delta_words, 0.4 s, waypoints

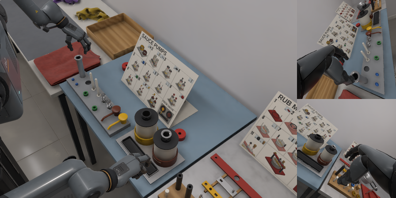R -47 855 461, 29 93 24, 71 -37 59, 70, tips 17 3 124, 27 90 125, 6 90 125, -13 40 67. L -354 891 1156, 0 100 0, -98 0 21, 60, tips 17 -9 124, 27 -84 125, 6 -85 125, -13 -40 66. Base. Camera 1967, 0 74 68, 100 0 0

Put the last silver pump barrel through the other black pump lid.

R right 0 close 1t500501500i500500500m500500500r500500499 L left 14 down 30 away 13 tipaway 0t500500500i500499499m500500500r500500500 B500500500
